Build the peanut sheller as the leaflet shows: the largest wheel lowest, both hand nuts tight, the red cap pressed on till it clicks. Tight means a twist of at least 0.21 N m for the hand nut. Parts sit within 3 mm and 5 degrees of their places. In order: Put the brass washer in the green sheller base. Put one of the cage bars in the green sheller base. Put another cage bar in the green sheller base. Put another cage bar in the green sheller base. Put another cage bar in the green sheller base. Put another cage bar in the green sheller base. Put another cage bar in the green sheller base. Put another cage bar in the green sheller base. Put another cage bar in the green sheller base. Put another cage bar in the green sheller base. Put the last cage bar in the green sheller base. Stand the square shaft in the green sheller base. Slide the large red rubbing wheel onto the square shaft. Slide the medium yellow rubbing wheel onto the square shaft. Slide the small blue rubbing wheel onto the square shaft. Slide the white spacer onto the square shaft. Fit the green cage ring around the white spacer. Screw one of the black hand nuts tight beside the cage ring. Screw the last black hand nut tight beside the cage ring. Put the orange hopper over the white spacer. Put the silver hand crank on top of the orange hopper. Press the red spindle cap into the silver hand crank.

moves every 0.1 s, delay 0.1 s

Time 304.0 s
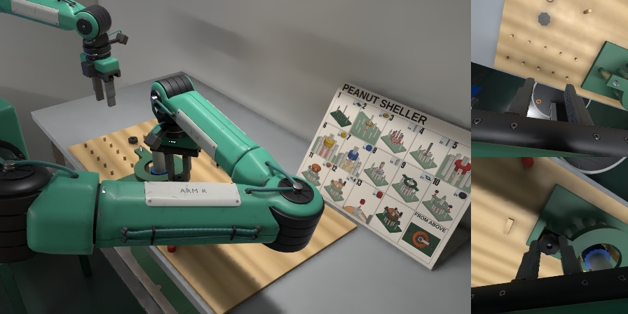C533 R469649456500600500403500524027e521611381 L413631521500600500574500433044e323560539

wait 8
R499499499500503500500
R499499499500510500500
R499499499500514500500
R499499499500515500500
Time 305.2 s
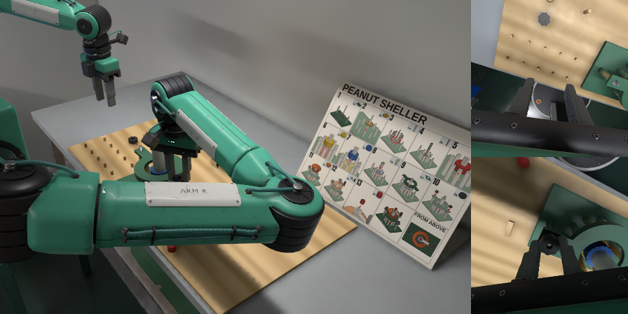C533 R469649456500600500405500530027e521611381 L413631521500600500574500433044e323560539

R499499499500516500500
R499499499500516500500
R500499499500515500500
R500499499500515500500
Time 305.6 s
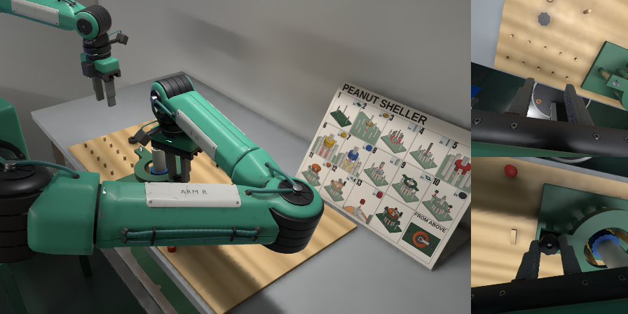C533 R469649456500600500416500554027e521612381 L413631521500600500574500433044e323560539

R500499499500516500500
R500499499500516500500
R499499499500515500500
R499499499500515500500
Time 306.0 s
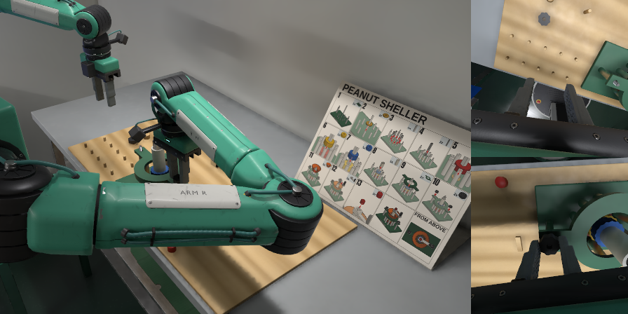C533 R469649456500600500430500572027e520612381 L413631521500600500574500433044e323560539

R500499499500516500500
R500499499500516500500
R500499499500515500500
R499499499500515500500
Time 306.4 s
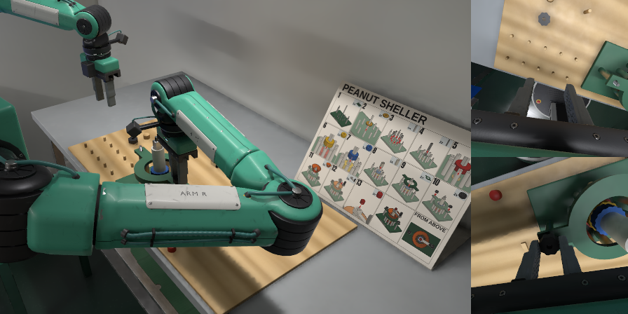C533 R469649456500600500449500586027e520613381 L413631521500600500574500433044e323560539

R499499499500516500500
R499499499500516500500
R499499499500512500500
hold
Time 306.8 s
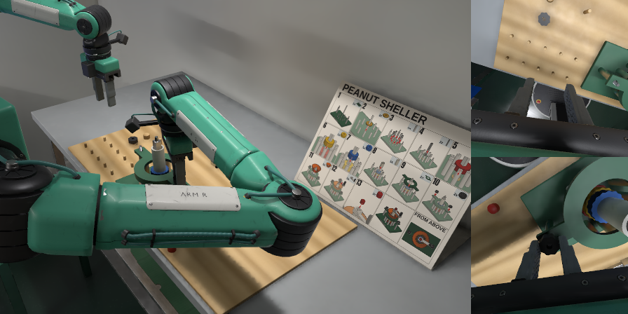C533 R469649456500600500470500595027e520614381 L413631521500600500574500433044e323560539

hold
hold
R500499499500507500500
R500499499500519500500
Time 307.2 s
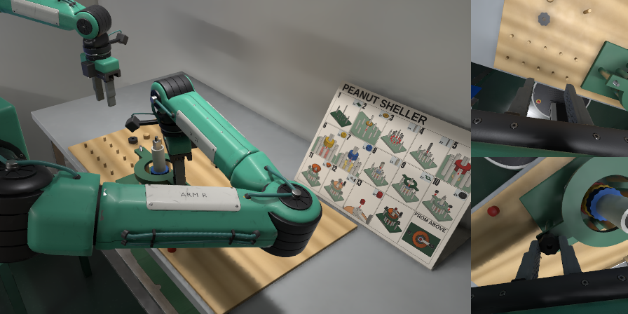C533 R469649456500600500473500596027e520614381 L413631521500600500574500433044e323560539

R499499499500528500500
R499499499500531500500
R499499500501531500500
R500499499501531500500
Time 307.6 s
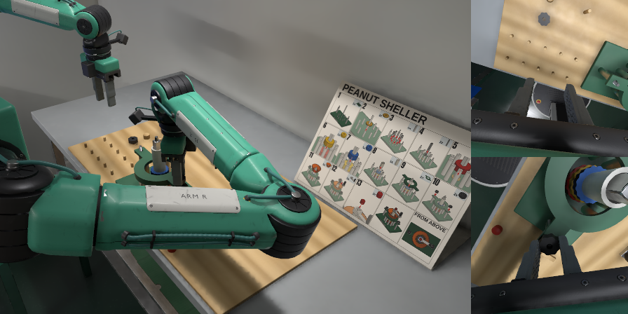C533 R469649456500600500508500600027e520615382 L413631521500600500574500433044e323560539

R500499499500524500500
R500499499500512500500
hold
hold
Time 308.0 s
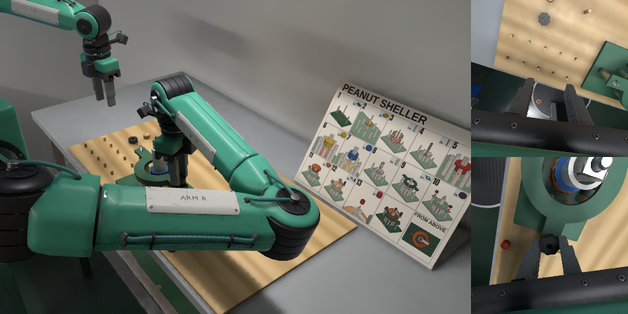C533 R469649456500600500540500592027e519616382 L413631521500600500574500433044e323560539

R500499499500500500515
hold
hold
hold
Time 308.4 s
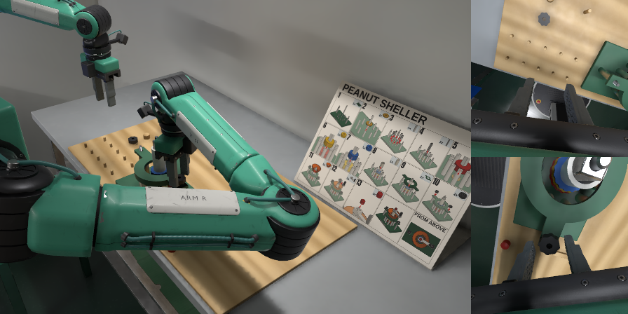C533 R469649456500600500540500591042e519616382 L413631521500600500574500433044e323560539

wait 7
R499499499500493500500
R499499499500481500500
R499500499500472500500
R499500499500469500500
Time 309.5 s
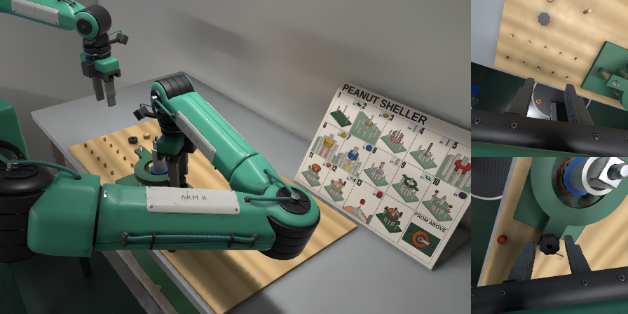C533 R469649456500600500523500597042e520616382 L413631521500600500574500433044e323560539

R500499499500469500500
R500498499501469500500
R500499499501469500500
R499499499500469500500
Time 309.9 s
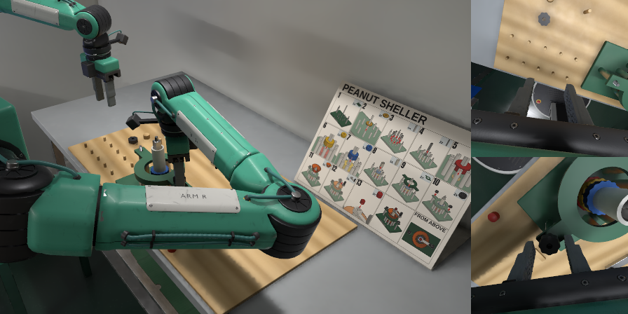C533 R469649456500600500477500597042e520615381 L413631521500600500574500433044e323560539

R499499499500469500500
R499499500500469500500
R499500499500469500500
R499500499500469500500
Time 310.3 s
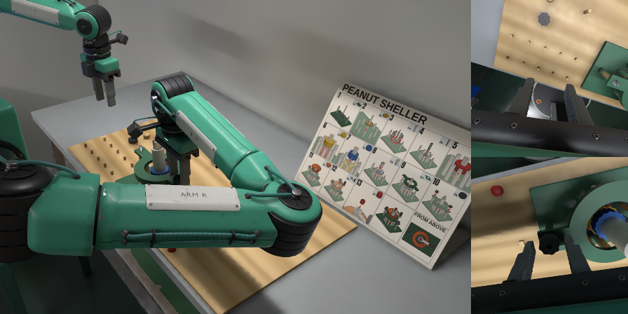C533 R469649456500600500440500580042e520614381 L413631521500600500574500433044e323560539

R500499499500469499500
R500499499500469499500
R500499499500469500500
R500499499500469500500
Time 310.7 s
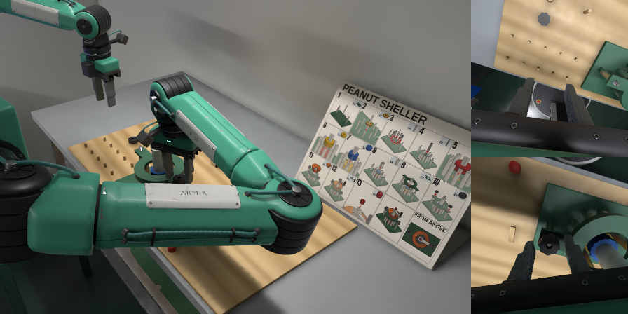C533 R469649456501600500408501539042e520613382 L413631521500600500574500433044e323560539

R500499499501469500500
R499499499500469500500
R499499499500469500500
R499499499500469500500
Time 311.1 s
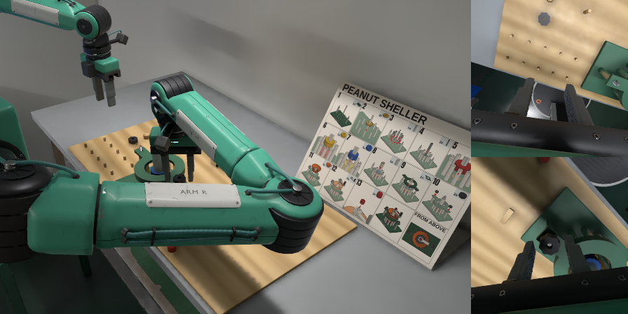C533 R469649456500600500400500494042e521612381 L413631521500600500574500433044e323560539

R500500499500469500500
R500500499500469500500
R500499499500470500500
R499499499500469500500
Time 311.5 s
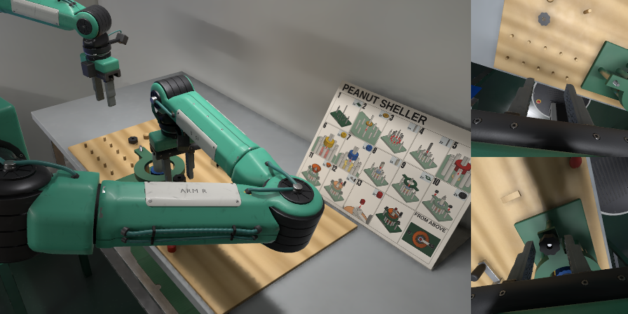C533 R469649456500600500414500449042e521611381 L413631521500600500574500433044e323560539

R499499499500469500500
R500499499500469500500
R500499499500469500500
R500499499500476500500
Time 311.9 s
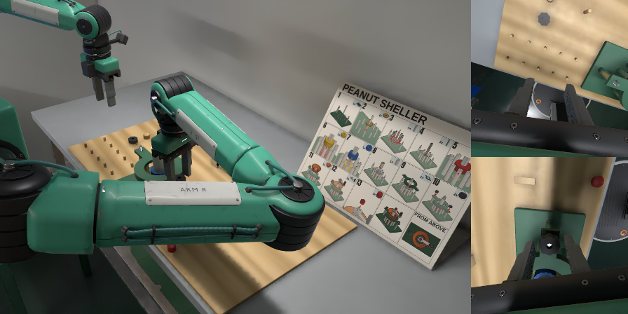C533 R469649456500600500446500416042e521610381 L413631521500600500574500433044e323560539

R499499499500489500500
hold
R500499499500500500500
hold
hold
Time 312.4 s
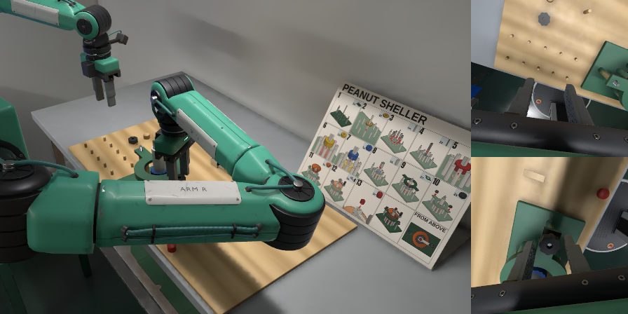C533 R469649456500600500460500408042e521610381 L413631521500600500574500433044e323560539

R499500499
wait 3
R500499499500500500496
hold
hold
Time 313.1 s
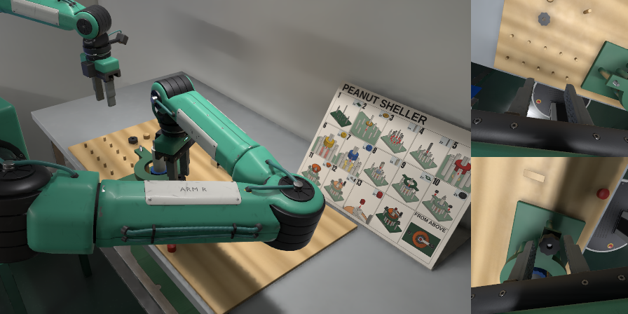C533 R469649456500600500460500409038e521610381 L413631521500600500574500433044e323560539

R499499499500500500496
hold
R499499499501500500496
hold
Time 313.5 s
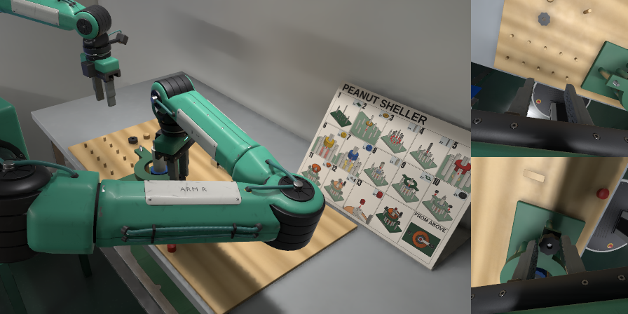C533 R469649456500600500460500409030e521610381 L413631521500600500574500433044e323560539

R500499499500500500496
hold
R500499499500500500496
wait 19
R499499499500509500500
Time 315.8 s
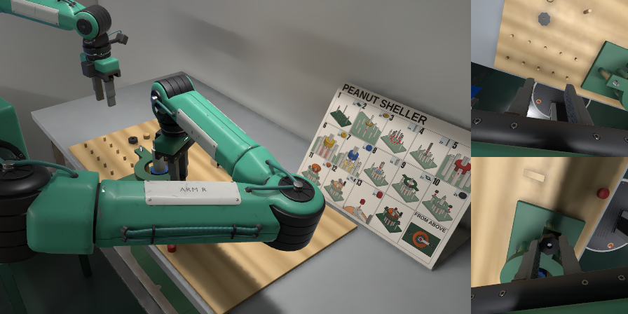C533 R469649456500600500460500409027e521610381 L413631521500600500574500433044e323560539

R499499499500525500500
R499499499500536500500
R499500499500539500500
R499500499500540500500
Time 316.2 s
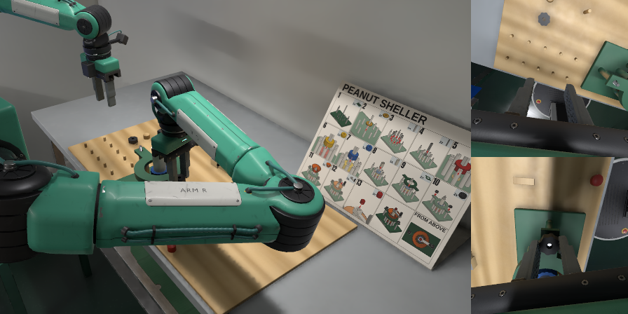C533 R469649456500600500433500426027e521611381 L413631521500600500574500433044e323560539

R499499499500540500500
R499499499500540500500
R499499499500540500500
R499499499500540500500
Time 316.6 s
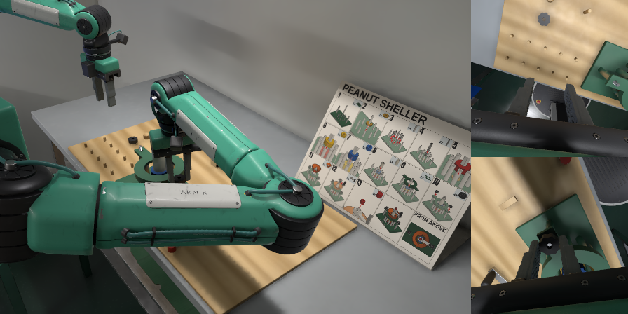C533 R469649456500600500403500476027e520612381 L413631521500600500574500433044e323560539

R499499499500540500500
R499499499500540500500
R499499499500540500500
R499499499500540500500
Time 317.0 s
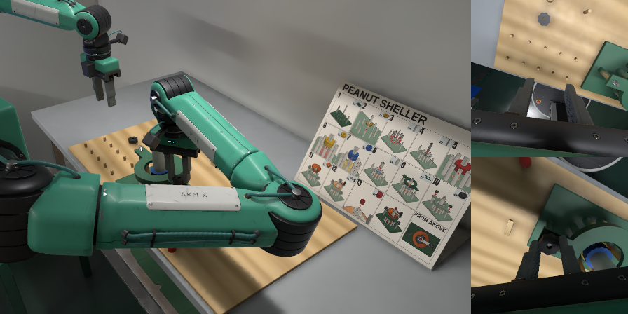C533 R469649456500600500404500528027e520614382 L413631521500600500574500433044e323560539

R499499499501540500500
R499499499501540500500
R499499499500540500500
R500499499500540501500
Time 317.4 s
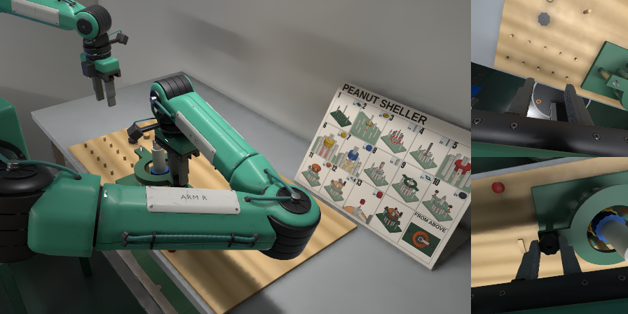C533 R469649456501600500442500581027e520616382 L413631521500600500574500433044e323560539

R500499499500540501500
R500499499500540500500
R500499499500540500500
R500499499500540500500
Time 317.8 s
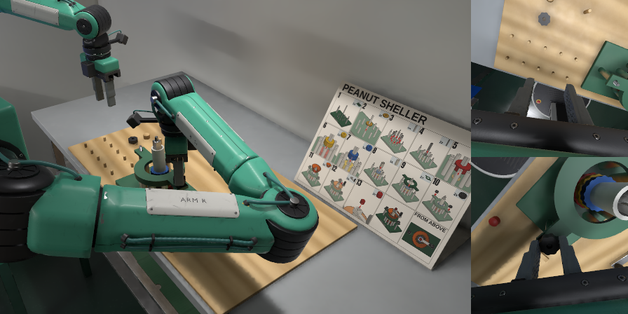C533 R469649456500600500490500600027e519618382 L413631521500600500574500433044e323560539

R500499499500532500500
R500499499500516500500
hold
hold
